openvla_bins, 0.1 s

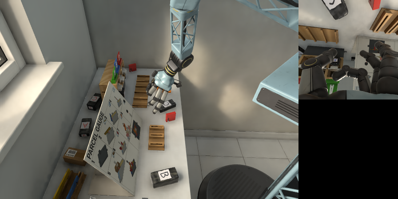R 5 -15 1076, -52 65 56, 3 67 -74, 70, tips 0 -47 176, 30 87 178, 0 47 178, -30 -25 119. Base. Camera 840, 0 -74 -67

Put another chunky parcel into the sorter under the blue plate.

134 137 118 128 126 127 117 128 128 128 128 128 128 128 128 128 128 128 128 128 128 128
